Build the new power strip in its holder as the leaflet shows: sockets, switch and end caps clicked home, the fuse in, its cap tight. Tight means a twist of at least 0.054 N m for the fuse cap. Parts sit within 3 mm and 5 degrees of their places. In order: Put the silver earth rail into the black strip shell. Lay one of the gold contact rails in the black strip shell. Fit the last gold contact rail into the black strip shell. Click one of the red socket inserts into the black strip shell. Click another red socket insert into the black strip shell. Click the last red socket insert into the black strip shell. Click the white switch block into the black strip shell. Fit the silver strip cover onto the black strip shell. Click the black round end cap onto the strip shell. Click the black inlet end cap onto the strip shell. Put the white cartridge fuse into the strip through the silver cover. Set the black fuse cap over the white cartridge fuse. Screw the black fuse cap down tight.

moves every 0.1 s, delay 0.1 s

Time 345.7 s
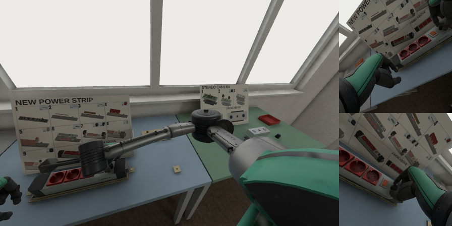C534 R450607316499600501473499596011t515529625i515566626m507544573r490541565l479540558e536558325 L405600278500600500531499405006t515469625i516438626m506457574r490460566l479461560e388548172

Rt486505500i513496500
Rt488507500i511494500
Rt496508499i505493499
Rt504509499i498491499
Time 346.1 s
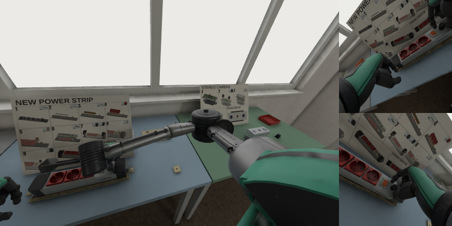C534 R450607316499600501473499596005t500533625i529561626m507544573r490541565l479540558e536558325 L405600278500600499531499405006t515469625i516438626m506457574r490460566l479461560e388548172

Rt508510499i494490498
Rt510507499
Ri497495498
Rt509506499i497495498
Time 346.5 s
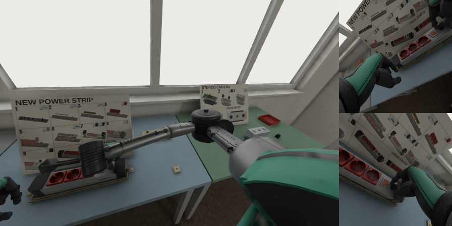C534 R450608316499600501473499596000t503537625i525556626m507544573r490541565l479540558e536558325 L405600278500600500531499405006t515469625i516438626m506457574r490460566l479461560e388548172

Rt509506499i496495498
Rt510507498i495495497
Rt511507497i495495497
Rt510508497i495494497
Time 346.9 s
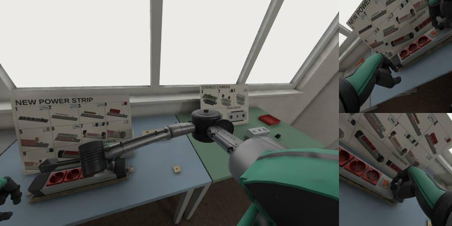C534 R450608316499600501473499596002t506534625i523559626m507544573r490541565l479540558e536558325 L405600278500600499531499405006t515469625i516438626m506457574r490460566l479461560e388548172

Rt509510497i496492497
Rt507510497
Rt502500499i498501500
Rt501497499i499504500
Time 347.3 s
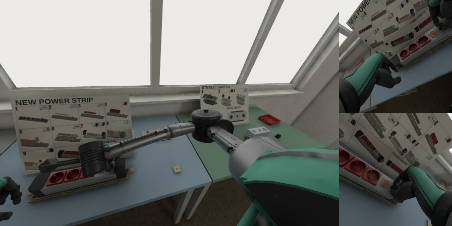C534 R450608316499600501473499596005t515533625i516561625m507544573r490541565l479540558e536558325 L405600278500600499531499405006t515469625i516438626m506457574r490460566l479461560e388548172

Rt500495500i499505500
Rt498497500i502504500
Rt492499500i507501500
Rt487504500i512497500
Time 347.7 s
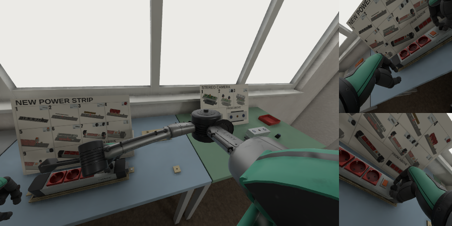C533 R450607316499600501473499596012t516528624i516566625m507544573r490541565l479540558e536558325 L405600278500600500531499405006t515469625i516438626m506457574r490460566l479461560e388548172

Rt487507500i512494500
Rt493508500i507493500
Rt500508500i500492499
Rt506510499i495490498
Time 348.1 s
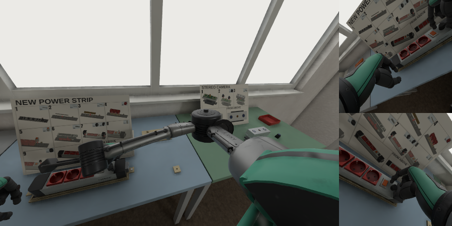C534 R450607316499600501473499596003t501534625i530561626m507544573r490541565l479540558e536558325 L405600278500600499531499405006t515469625i516438626m506457574r490460566l479461560e388548172

R500500500t508510499i494490498
Rt509506500i496495499
Rt509506499i497496498
Rt510506499i497496498
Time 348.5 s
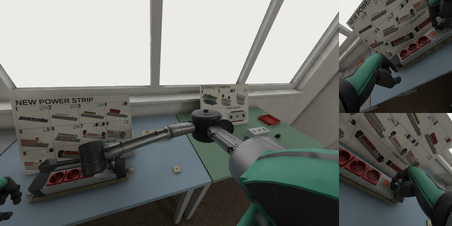C533 R450607316499600501473499596000t503537625i525555626m507544573r490541565l479540558e536558325 L405600278500600500531499405006t515469625i516438626m506457574r490460566l479461560e388548172

Rt510507498i496496498
Rt510508497i495496497
Rt510508497i495495497
Rt509509497i496494498
